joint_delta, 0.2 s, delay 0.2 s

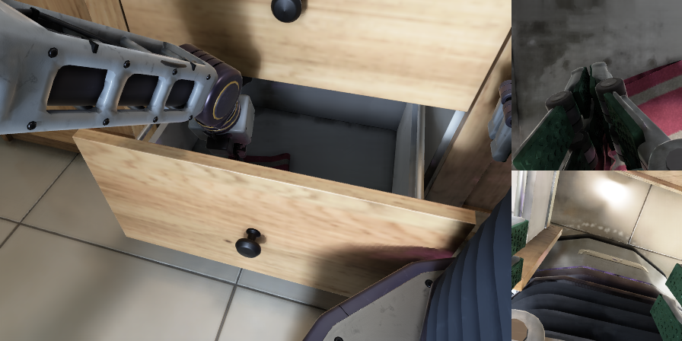R joints 27 16 -73 97 30 -90 72, 347 53 346, 0 0 -100, 0 -100 0, 112. L joints -5 37 -26 69 25 -24 26, 463 437 155, 50 2 -87, 11 -99 4, 2. Torso joints 35. Camera 26 261 616, 62 21 -75, 29 -96 -2

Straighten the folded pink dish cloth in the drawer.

L489491515511471501513498
